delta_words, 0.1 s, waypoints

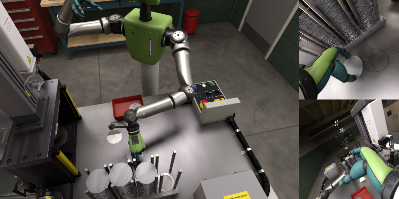R -274 409 869, 76 34 -55, -52 -20 -83, 96, tips 15 -12 123, 21 106 124, 4 106 125, -13 107 122, -28 104 102. L -84 955 405, 1 100 -5, -24 5 97, 67, tips 15 -6 125, 24 -87 126, 7 -90 125, -10 -43 57, -22 -42 51. Camera 1899, -1 77 63, 100 1 0

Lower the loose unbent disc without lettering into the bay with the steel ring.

R right 0 L right 45 up 88 near 9 tipnear 17 ccw 1 tipright 3 close 14t502479499i499508500m500511499r501501500l500500500
